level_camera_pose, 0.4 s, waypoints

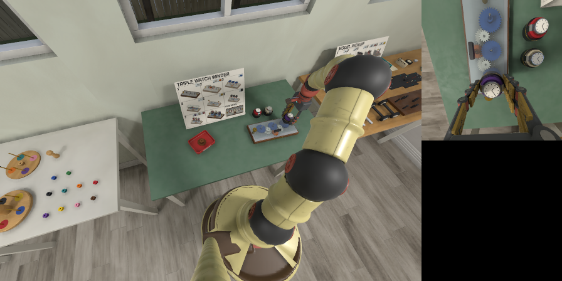R 476 784 574, 0 100 0, -24 0 97, 57. Base. Camera 887, 0 88 47, 100 0 0
R619696393500600500476500597057 B500500500

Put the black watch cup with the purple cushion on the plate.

R619697393500600500476500597049 B500501500
